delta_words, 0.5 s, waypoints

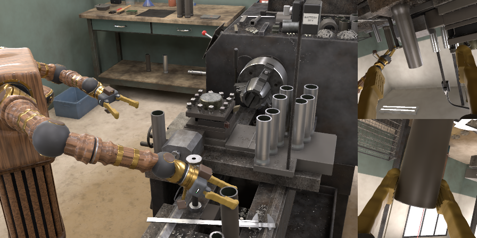R 115 728 954, 87 50 -5, 6 0 100, 46. L -240 723 1534, 76 28 -58, 61 -1 79, 100. Camera 934, -2 45 89, 100 4 0

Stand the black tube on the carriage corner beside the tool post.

R right 6 up 132 away 138 ccw 5 tipleft 1 close 17 L left 1 tipaway 0 open 1
